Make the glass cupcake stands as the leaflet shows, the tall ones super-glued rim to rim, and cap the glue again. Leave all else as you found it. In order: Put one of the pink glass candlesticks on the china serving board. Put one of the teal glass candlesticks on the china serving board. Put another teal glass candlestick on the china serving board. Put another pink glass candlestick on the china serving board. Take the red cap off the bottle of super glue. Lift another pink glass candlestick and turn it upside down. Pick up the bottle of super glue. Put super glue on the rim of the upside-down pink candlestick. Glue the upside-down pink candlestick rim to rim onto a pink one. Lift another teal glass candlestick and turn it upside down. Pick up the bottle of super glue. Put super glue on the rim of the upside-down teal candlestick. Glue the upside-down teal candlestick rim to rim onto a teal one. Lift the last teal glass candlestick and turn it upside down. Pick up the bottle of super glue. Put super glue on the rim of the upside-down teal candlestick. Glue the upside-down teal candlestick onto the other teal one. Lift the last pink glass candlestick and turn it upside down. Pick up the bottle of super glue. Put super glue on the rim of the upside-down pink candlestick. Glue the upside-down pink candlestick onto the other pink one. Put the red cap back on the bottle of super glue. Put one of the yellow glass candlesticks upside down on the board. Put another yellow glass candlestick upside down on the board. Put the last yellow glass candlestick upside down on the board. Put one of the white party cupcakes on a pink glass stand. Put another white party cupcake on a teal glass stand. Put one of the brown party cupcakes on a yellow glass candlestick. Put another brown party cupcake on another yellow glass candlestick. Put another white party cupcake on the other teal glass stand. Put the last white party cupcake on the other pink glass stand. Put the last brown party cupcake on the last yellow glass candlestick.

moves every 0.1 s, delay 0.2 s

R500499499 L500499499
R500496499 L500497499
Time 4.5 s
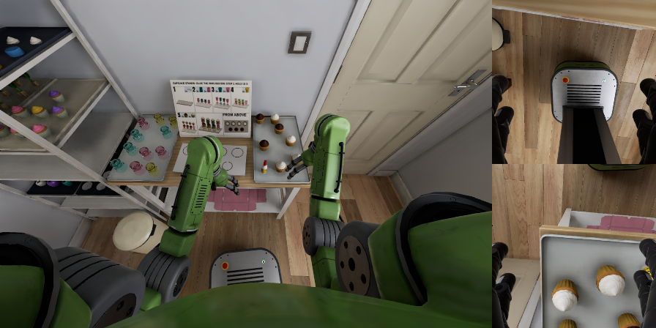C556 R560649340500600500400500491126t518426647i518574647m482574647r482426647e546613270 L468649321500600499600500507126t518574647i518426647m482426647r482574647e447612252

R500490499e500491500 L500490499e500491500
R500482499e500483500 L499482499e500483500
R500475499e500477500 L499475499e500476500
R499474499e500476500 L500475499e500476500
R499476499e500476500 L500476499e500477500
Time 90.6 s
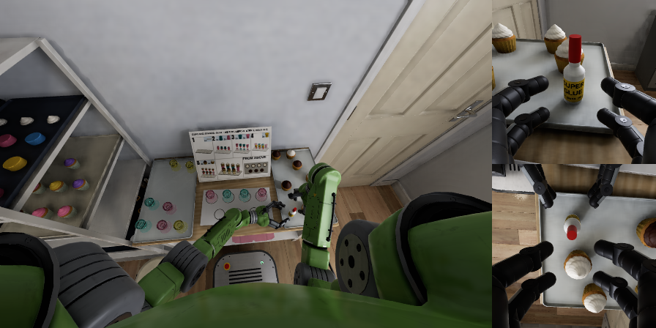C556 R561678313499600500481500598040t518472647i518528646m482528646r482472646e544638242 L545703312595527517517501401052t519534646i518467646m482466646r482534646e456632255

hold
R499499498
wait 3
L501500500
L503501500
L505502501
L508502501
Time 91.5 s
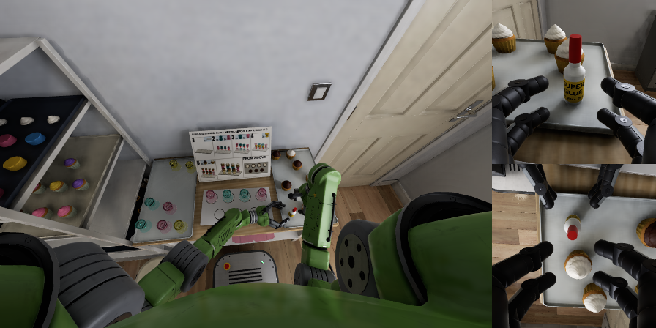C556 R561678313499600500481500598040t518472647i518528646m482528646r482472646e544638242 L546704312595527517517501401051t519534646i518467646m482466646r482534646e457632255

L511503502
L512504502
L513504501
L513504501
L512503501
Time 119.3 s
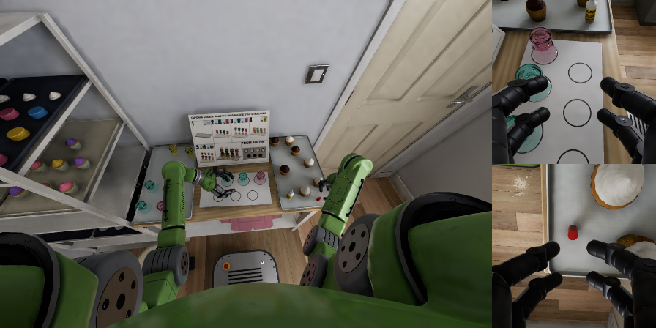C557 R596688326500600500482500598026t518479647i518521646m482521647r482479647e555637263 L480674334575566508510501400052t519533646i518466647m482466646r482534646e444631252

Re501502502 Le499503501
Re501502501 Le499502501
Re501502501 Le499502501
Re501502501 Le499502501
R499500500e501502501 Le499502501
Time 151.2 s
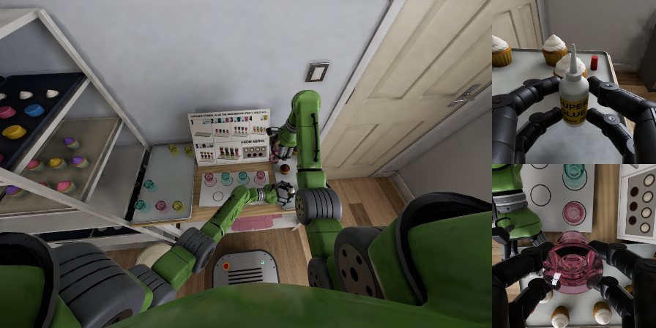C556 R539638359475597498491500600030t519475646i518521646m482518646r482480646e552604289 L559685336594528518516510402022t519518647i518481646m482481646r482521646e466631265

R500494500500500505500i502479492m502483493r502515496 L493484499518503504500
Ri502479492m502483493r502515496 L492485498519503504500t500497499i500504499r500496499
Rt499513496i502479492m502483493r502515496 L493486498519503504500
Ri502479492m502483493r502515496 L493487498519502505500
Ri502479492m502483493r502515496 L492487499519502505500
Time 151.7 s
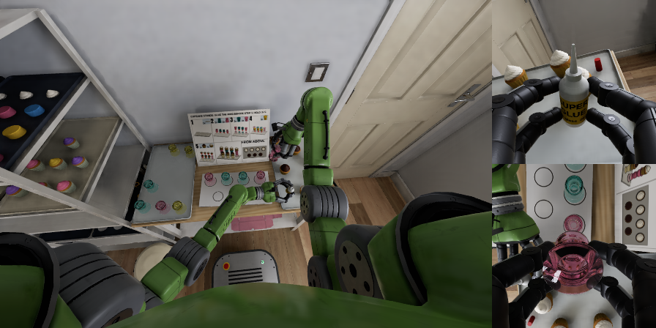C556 R538636360469595497491500600030t519475646i518521646m482518646r482480646e554602289 L556678335593528522510539408022t519518647i518481646m482481646r482521646e462632258

R500498498i502479492m502483493r502515496e500494499 L491488500518503505500e496502494
Ri502479492m502483493r502515496 L491490502518503506500
Ri502479492m502483493r502515496 L491492503518503507500
Ri502479492m502483493r502515496 L491493503518503507500
Ri502479492m502483493r502515496 L491493504518503507500
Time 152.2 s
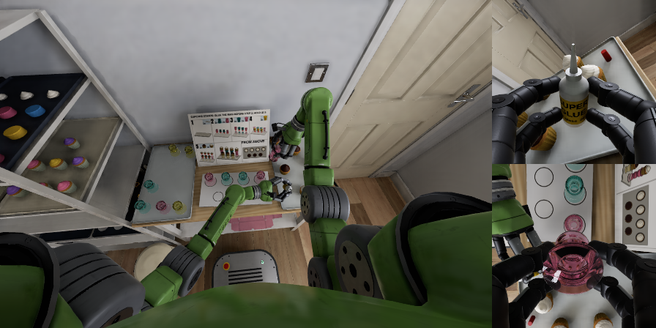C556 R539637360469595497491500600030t518475646i518521646m482518646r482480646e554601289 L552673337591531528498570429022t519518647i518481646m482481646r482521646e459632253

Ri502479492m502483493r502515496 L491493504518503507500
Ri502479492m502483493r502515496 L491493504518503507500
Ri502479492m502483493r502515496 L491493504518503507500
Ri502479492m502483493r502515496 L491493504518502507500
Ri502479492m502483493r502515496 L490493504518502507500
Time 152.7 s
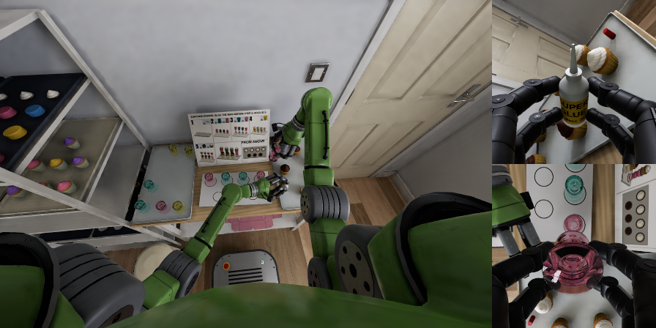C556 R539637360469595497491500600030t518475646i518521646m482518646r482480646e554601289 L547670339589532533486587453022t519518647i518481646m482481646r482521646e457633251

Ri502479492m502483493r502515496 L490493505518503507500
Ri502479492m502483493r502515496 L491494505518503507500
Ri502479492m502483493r502515496 L492494505518503507500
Ri502479492m502483493r502515496 L492493504518503508500
Ri502479492m502483493r502515496 L491493504517503508500
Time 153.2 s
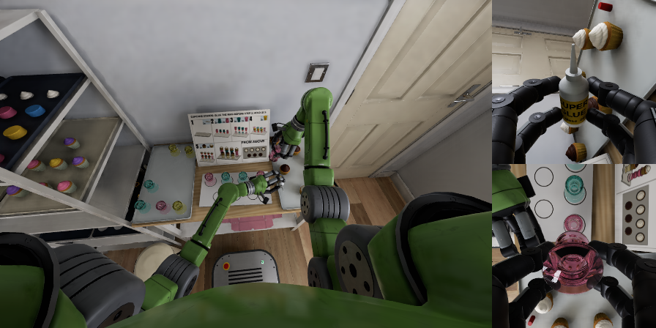C556 R539637360469595497491500600030t518475646i518521646m482518646r482480646e554601289 L543666342587531539472595485022t519518647i518481646m482481646r482521646e456634248

Ri502479492m502483493r502515496 L490495504517503509500
Ri502479492m502483493r502515496 L490496505517504509500
Ri502479492m502483493r502515496 L490496505517504510500
Ri502479492m502483493r502515496 L490497505516504510500
Ri502479492m502483493r502515496 L490498505516503510500
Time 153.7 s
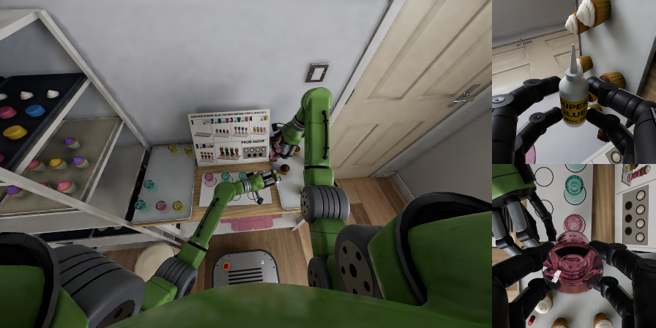C556 R539637360469595497491500600030t518475646i518521646m482518646r482480646e554601289 L538664345584533543457589517022t519518647i518481646m482481646r482521646e455635247

Ri502479492m502483493r502515496 L490497505517503510500
Ri502479492m502483493r502515496 L490497504517504510500
Ri502479492m502483493r502515496 L490497505516504510500
Ri502479492m502483493r502515496 L490497505516504510500
Ri502479492m502483493r502515496 L490497505516504510500
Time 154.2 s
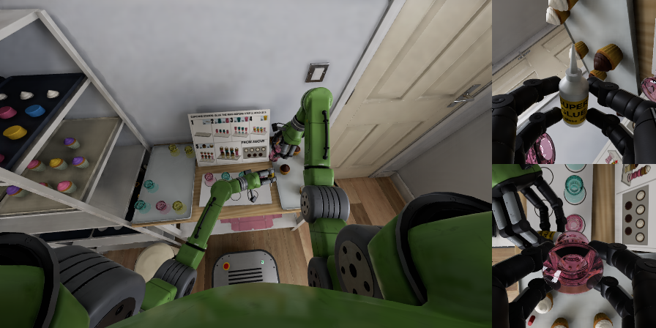C556 R539637360469595497491500600030t518475646i518521646m482518646r482480646e554601289 L533664348581534547444570545022t519518647i518481646m482481646r482521646e455636246

Ri502479492m502483493r502515496 L491498506516504510500
Ri502479492m502483493r502515496 L492499508516504510500
Ri502479492m502483493r502515496 L494500509516504510500
Ri502479492m502483493r502515496 L496502511516504510500
Ri502479492m502483493r502515496 L497504513516504511500
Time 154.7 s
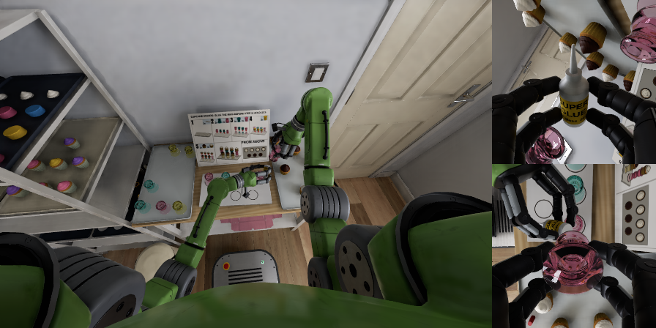C556 R539637360469595497491500600030t518475646i518521646m482518646r482480646e554601289 L528663352579534551438543566022t519518647i518481646m482481646r482521646e455637247

Ri502479492m502483493r502515496 L498503514516504511500
Ri502479492m502483493r502515496 L499504513516503511500
Ri502479492m502483493r502515496 L499504512514503510500
Ri502479492m502483493r502515496 L499504510512503508500
Ri502479492m502483493r502515496 L498505506508502506500
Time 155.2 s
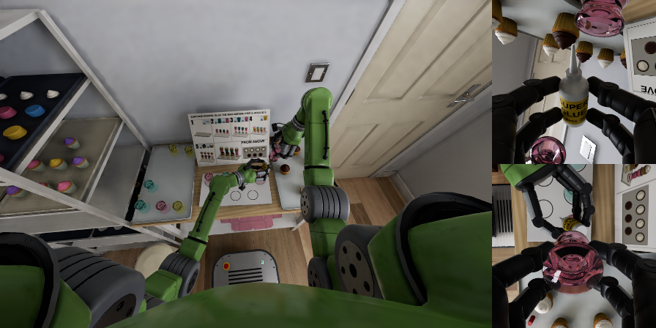C556 R539637360469595497491500600030t518475646i518521646m482518646r482480646e554601289 L528666360576534555439510578022t519518647i518481646m482481646r482521646e456638251

Ri502479492m502483493r502515496 L499505503505501504500
Ri502479492m502483493r502515496 L499503501
Ri502479492m502483493r502515496 L499502499
Ri502479492m502483493r502515496
Ri502479492m502483493r502515496
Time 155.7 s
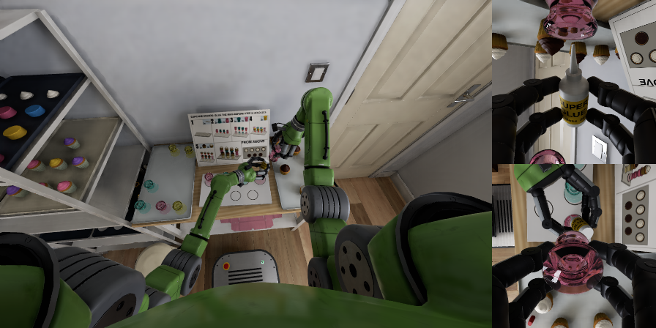C556 R539637360469595497491500600030t518475646i518521646m482518646r482480646e554601289 L527668362575534557440499580022t519518647i518481646m482481646r482521646e457638253

Ri502479492m502483493r502515496
Ri502479492m502483493r502515496
Ri502479492m502483493r502515496
Ri502479492m502483493r502515496 L500500499
Ri502479492m502483493r502515496 L501501499
Ri502479492m502483493r502515496 L501502499
Ri502479492m502483493r502515496 L501503500
Ri502479492m502483493r502515496 L501503500
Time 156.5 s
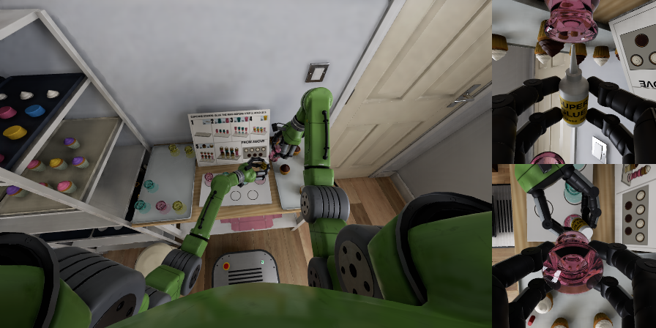C556 R539637360469595497491500600030t518475646i518521646m482518646r482480646e554601289 L528669362575534557440499580022t519518647i518481646m482481646r482521646e457638253

Ri502479492m502483493r502515496 L501503500
Ri502479492m502483493r502515496 L501502499
Ri502479492m502483493r502515496 L501501499
Ri502479492m502483493r502515496
Ri502479492m502483493r502515496
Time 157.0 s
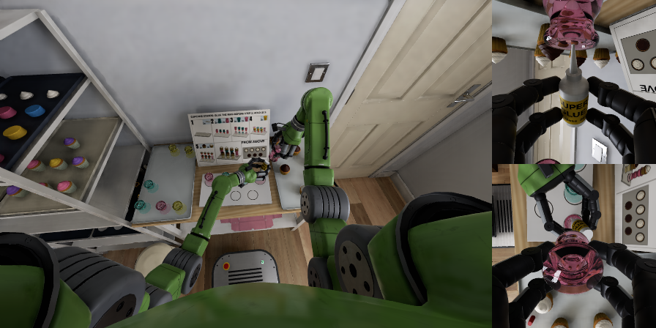C556 R539637360469595497491500600030t518475646i518521646m482518646r482480646e554601289 L528671362575534557440500580022t519518647i518481646m482481646r482521646e457638254

Ri502479492m502483493r502515496
Ri502479492m502483493r502515496
Ri502479492m502483493r502515496 Lt500496498i500505499m500506498r500494498
Ri502479492m502483493r502515496 Lt500492497i500510497m500511496r500489496
Ri502479492m502483493r502515496 Lt500490497i500514496m500515495r500486495
Ri502479492m502483493r502515496 Lt500491497r500486495
Ri502479492m502483493r502515496
Ri502479492m502483493r502515496 Lm500514495
Ri502479492m502483493r502515496
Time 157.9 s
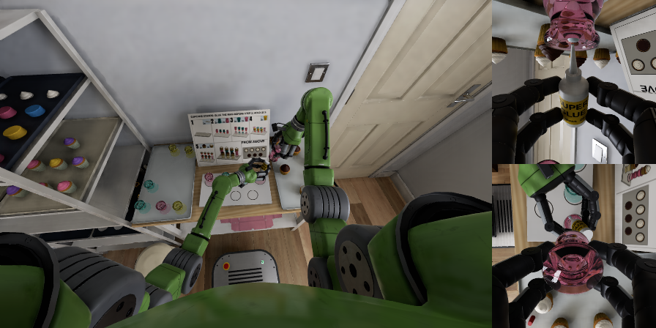C556 R539637360469595497491500600030t518475646i518521646m482518646r482480646e554601289 L528671362575534557440499580020t519517646i518481646m482482646r482520645e457638254

Ri502479492m502483493r502515496
Ri502479492m502483493r502515496
Ri502479492m502483493r502515496
Ri502479492m502483493r502515496
Ri502479492m502483493r502515496
Ri502479492m502483493r502515496
Ri502479492m502483493r502515496
Ri502479492m502483493r502515496
Ri502479492m502483493r502515496 Lt500493498i500510497m500511497r500490497
Ri502479492m502483493r502515496 Lt500498499i500503499m500504499r500496499
Ri502479492m502483493r502515496 Lt500499500i500501500m500501500r500499500
Ri502479492m502483493r502515496 Lt500499500i500501500m500501500r500499500
Ri502479492m502483493r502515496 Lt500499500
Ri502479492m502483493r502515496
Ri502479492m502483493r502515496 Lm500502499
Ri502479492m502483493r502515496 Lt500498499i500503499m500504499
Ri502479492m502483493r502515496 L502499497t500494498i500509497m500509497r500493498
Ri502479492m502483493r502515496 L504499495t500490496i500514495m500514495r500487496
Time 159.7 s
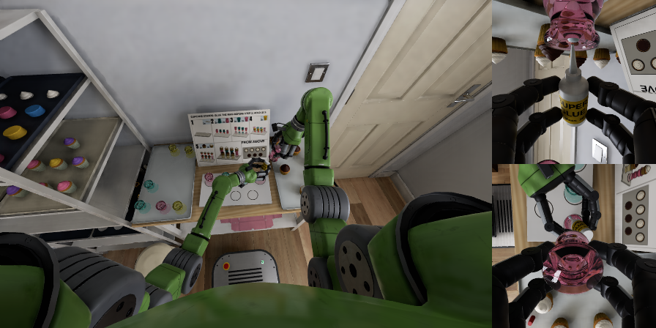C556 R539637360469595497491500600030t518475646i518521646m482518646r482480646e554601289 L528671362575534557440499580023t519519647i518480647m482481647r482521646e457638254

Ri502479492m502483493r502515496 L506499495t499489496i500516494m500516494r500485495
Ri502479492m502483493r502515496 L507499496
Ri502479492m502483493r502515496 L507499497i500514495
Ri502479492m502483493r502515496 L507499498
Ri502479492m502483493r502515496 L506499500
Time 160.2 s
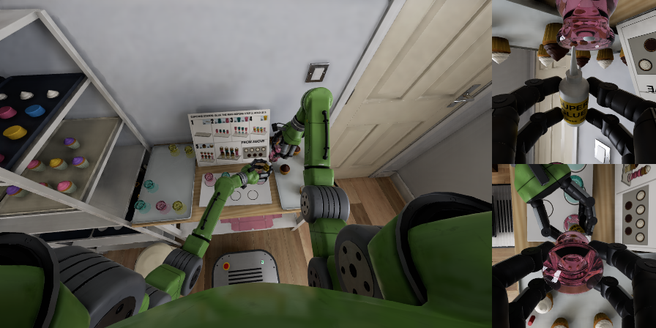C556 R539637360469595497491500600030t518475646i518521646m482518646r482480646e554601289 L532671361575534557440499580020t518517646i518482646m482482646r482520646e457639253

Ri502479492m502483493r502515496 L506499502
Ri502479492m502483493r502515496 L506499503
Ri502479492m502483493r502515496 L505499503
Ri502479492m502483493r502515496 L504499504
Ri502479492m502483493r502515496 L503499505
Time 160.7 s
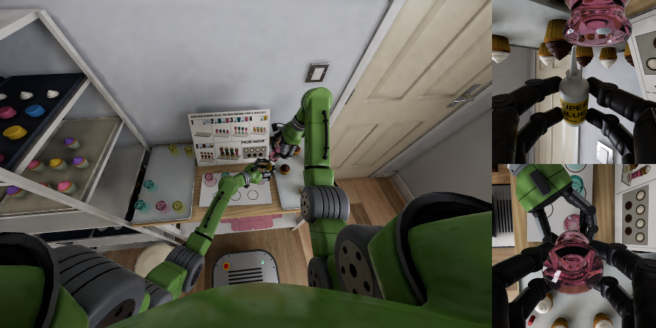C556 R539637360469595497491500600030t518475646i518521646m482518646r482480646e554601289 L535671362575534557440499580020t518517646i518482646m482482646r482520646e458638256

Ri502479492m502483493r502515496 L501499505
Ri502479492m502483493r502515496 L500499506
Ri502479492m502483493r502515496 L499499506
Ri502479492m502483493r502515496 L498499505
Ri502479492m502483493r502515496 L496499505
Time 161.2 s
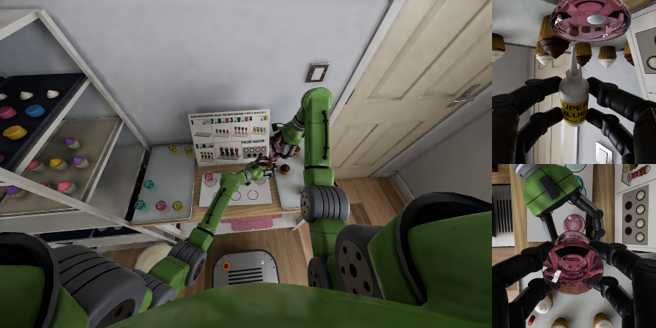C556 R539637360469595497491500600030t518475646i518521646m482518646r482480646e554601289 L536671366575534557440500580020t518517646i518482646m482482646r482520646e460638259

Ri502479492m502483493r502515496 L495499505
Ri502479492m502483493r502515496 L494500504
Ri502479492m502483493r502515496 L493500503
Ri502479492m502483493r502515496 L493499501
Ri502479492m502483493r502515496 L493499500
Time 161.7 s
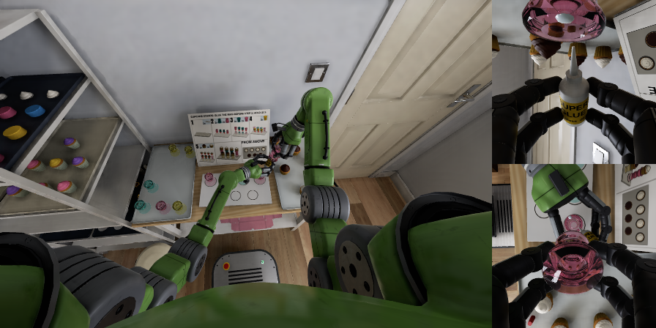C556 R539637360469595497491500600030t518475646i518521646m482518646r482480646e554601289 L533671368575534557440500580020t518517646i518482646m482482646r482520646e460637261

Ri502479492m502483493r502515496 L492499499
Ri502479492m502483493r502515496 L492499498
Ri502479492m502483493r502515496 L493499497
Ri502479492m502483493r502515496 L494500495
Ri502479492m502483493r502515496 L494500494
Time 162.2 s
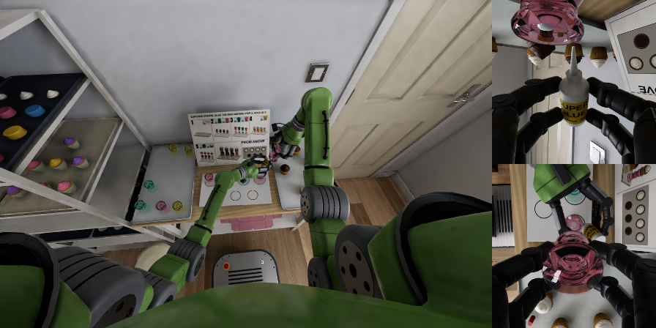C556 R539637360469595497491500600030t518475646i518521646m482518646r482480646e554601289 L530671368575534557440499580020t518517646i518482646m482482646r482520646e459638260

Ri502479492m502483493r502515496 L495499493
Ri502479492m502483493r502515496 L496498493
Ri502479492m502483493r502515496 L497499492
Ri502479492m502483493r502515496 L499499492
Ri502479492m502483493r502515496 L500499493
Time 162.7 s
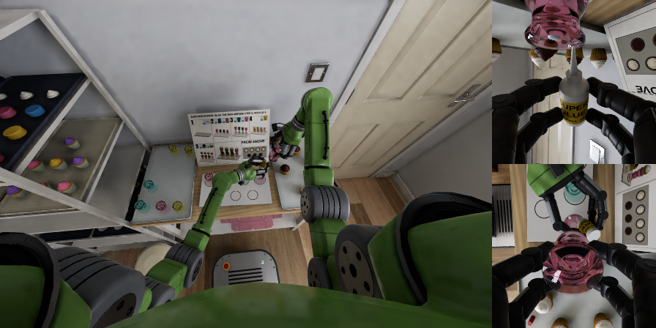C556 R539637360469595497491500600030t518475646i518521646m482518646r482480646e554601289 L527671365575534557440499580020t518517646i518482646m482482646r482520646e457638256

Ri502479492m502483493r502515496 L500499495t501490497i499513496m499515495r499485495
Ri502479492m502483493r502515496 L500499498
Ri502479492m502483493r502515496
Ri502479492m502483493r502515496 Li499514495m499515494r499486494
Ri502479492m502483493r502515496 Lt500493497i499511496m499511496r499489496
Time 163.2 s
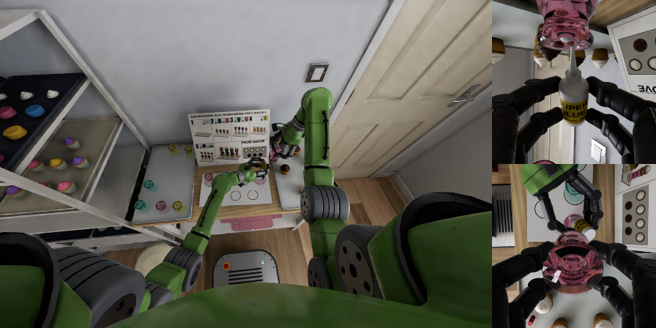C556 R539637360469595497491500600030t518475646i518521646m482518646r482480646e554601289 L528671364575534557440499580020t519517646i518481646m482482646r482520646e457639255

Ri502479492m502483493r502515496 Lt500498499i500504499m500504499r500496499
Ri502479492m502483493r502515496 Lt500501500i500499500m500499500r500501500
Ri502479492m502483493r502515496
Ri502479492m502483493r502515496
Ri502479492m502483493r502515496 Lt500499500i500501500m500501500r500499500
Ri502479492m502483493r502515496
Rt500513495i502479492m502483493r502515496 Lt499498499i500502499m500503499
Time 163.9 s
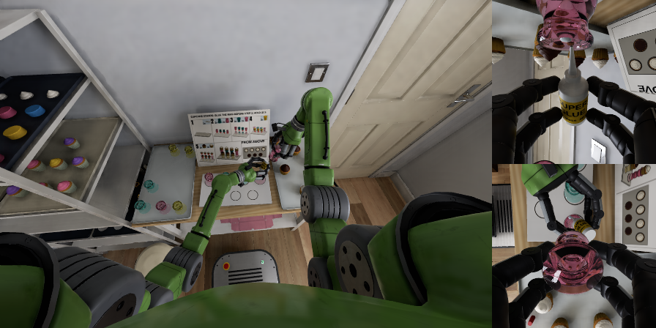C556 R539637360469595497491500600030t518475646i518521646m482518646r482480646e554601289 L528671364575534557440499580023t519518647i518479647m482480647r482521646e457639255

Ri502479492m502483493r502515496 L500499500t499496499i500507498m500507498r500495499
Ri502479492m502483493r502515496 L501499501
Ri502479492m502483493r502515496 L502499503t500496499
Ri502479492m502483493r502515496 L503500505i500505499
Ri502479492m502483493r502515496 L503500506
Ri502479492m502483493r502515496 L504499507
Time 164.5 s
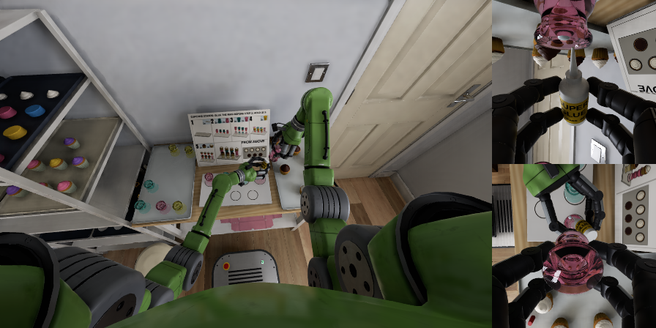C556 R539637360469595497491500600030t519475645i518521646m482518646r482480646e554601289 L529671365575534557440499580021t519518647i518481646m482482646r482521646e458638257

Ri502479492m502483493r502515496 L504499507
Ri502479492m502483493r502515496 L503500506
Ri502479492m502483493r502515496 L502499504
Ri502479492m502483493r502515496 L502500502
Ri502479492m502483493r502515496 L501499500
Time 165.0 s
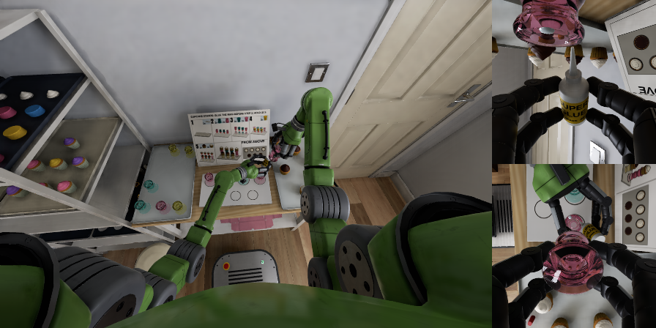C556 R539637360469595497491500600030t519475645i518521646m482518646r482480646e554601289 L531671369575534557440499580021t519518647i518481646m482482646r482521646e459638261

Ri502479492m502483493r502515496
Ri502479492m502483493r502515496
Ri502479492m502483493r502515496
Ri502479492m502483493r502515496 Lt500494498i500507498m500507498r500493498
Ri502479492m502483493r502515496 Lt500491497i500512496m500512496r500487496
Ri502479492m502483493r502515496 Lt500489496i499514495m500514495r500485495
Ri502479492m502483493r502515496 Lt500490496
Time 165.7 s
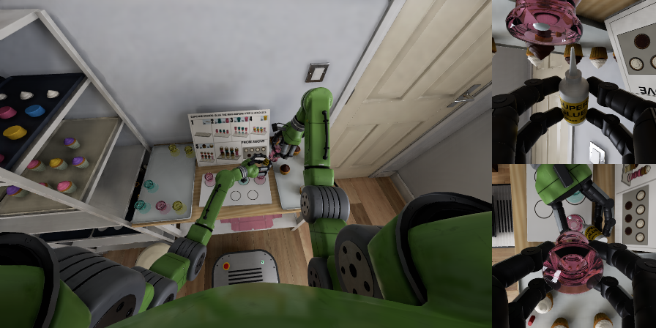C556 R539637360469595497491500600030t519475645i518521646m482518646r482480646e554601289 L531671369575534557440499580020t519517647i518481646m482482646r482520646e459638261

Ri502479492m503483493r502515496
Ri502479492m503483493r502515496 Lm499514495
Ri503479492m503483493r502515496 Li499514495r499487495
Ri503479492m503483493r502515496
Ri503479492m503483493r502515496
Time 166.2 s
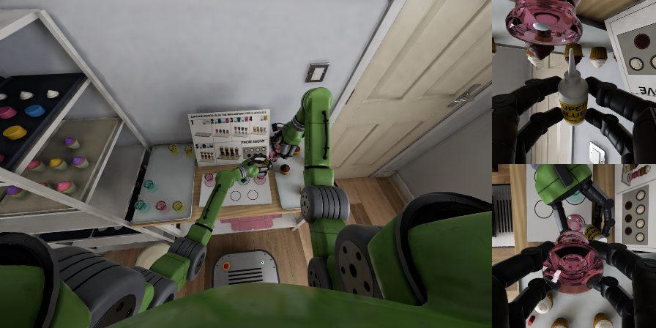C556 R539637360469595497491500600030t519475645i518521646m482518646r482480646e554601289 L531671369575534557440499580020t519517646i518481646m482482647r482520646e459638261

Ri503479492m503483493r502515496
Ri503479492m503483493r502515496
Ri503479492m503483493r502515496
Ri503479492m503483493r502515496
Ri503479492m503483493r502515496
Ri503479492m503483493r502515496
Ri503479492m503483493r502515496 Lt500492497i499512495m499513495r499488495
Ri503479492m503483493r502515496 Lt500494498i499510497m499511497r499490497
Ri503479492m503483493r502515496 Lt500495498i499509497m499509497r499492497
Ri503479492m503483493r502515496 Lt500496499i499507498m499508498r499493498
Ri503479492m503483493r502515496 Li499507498m499507498r499494498
Ri503479492m503483493r502515496 Lt500496499i499506498m499507498r499494498
Ri503479492m503483493r502515496 Li499505499m499506498r499494498
Ri503479492m503483493r502515496 Lt500496499i499505499m499506498r499494498
Ri503479492m503483493r502515496 L500499500501499500500i499505499m499506498r499494498
Ri503479492m503483493r502515496 L499499500501497500500t500497499i499505498m499506498r499495498
Ri503479492m503483493r502515496 L499500500500494500500i499505498m499505498r499495498
Ri503479492m503483493r502515496 L499500500500492500500
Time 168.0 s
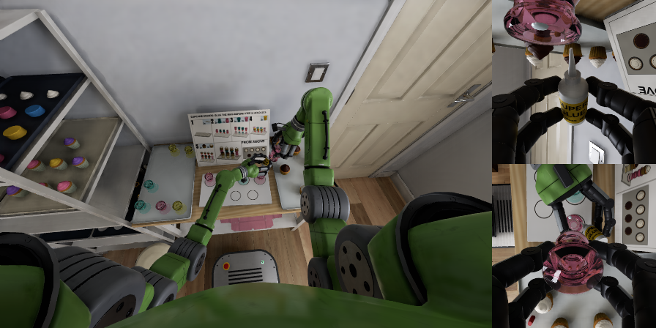C556 R539637360469595497491500600030t519475645i518521646m482518646r482480646e554601289 L531671370574533558439499579020t519517647i518481647m482482647r482520646e459638261

Ri503479492m503483493r502515496 L499500500500491500500
Rt499512496i503479492m503483493r502515496 L499499501500491500500
Ri503479492m503483493r502515496 L499500501500492500500
Ri503479492m503483493r502515496 L500500500500493500500
Ri503479492m503483493r502515496 L499500499
